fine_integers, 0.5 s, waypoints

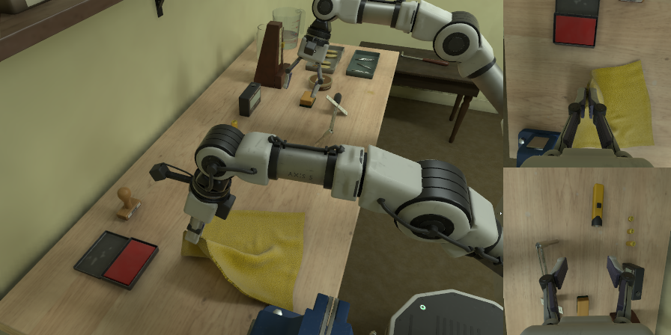R 696 -175 158, 17 34 -93, 98 7 21, 67. L 749 352 112, 31 6 -95, 6 -100 -4, 4. Camera 460 754 687, 29 -70 -65, -93 -37 -2
69628,-17547,15812,-19961,-22242,-5689,6715,74922,35194,11238,-30513,-842,-4858,444

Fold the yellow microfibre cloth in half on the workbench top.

69647,-17553,15794,-19964,-22236,-5700,6716,76086,31666,11176,-30966,-6037,-5742,0
